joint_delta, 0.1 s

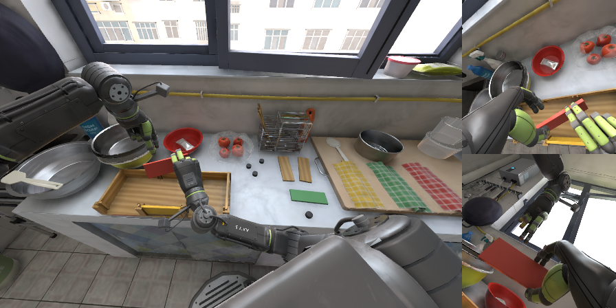R joints 12 11 -50 112 -76 -53 76, 507 -23 201, 93 0 -37, 37 0 93, 51, tips 16 8 124, 24 74 125, 6 73 125, -10 43 56, -22 42 51. L joints 97 19 -83 80 79 -90 58, 538 41 270, -31 1 -95, -95 4 31, 33, tips 15 -23 124, 24 -71 125, 6 -71 125, -10 -40 66, -21 -39 60. Torso joints 421. Base. Head -25 45. Camera 97 -34 612, 64 -30 -71, -42 -91 0

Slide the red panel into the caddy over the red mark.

R513491481476453490540485t501512500i499495499m500495499r500500500l500500500 L500500500501500500501501t500500500i500499500r500500500l501500499 B500500500
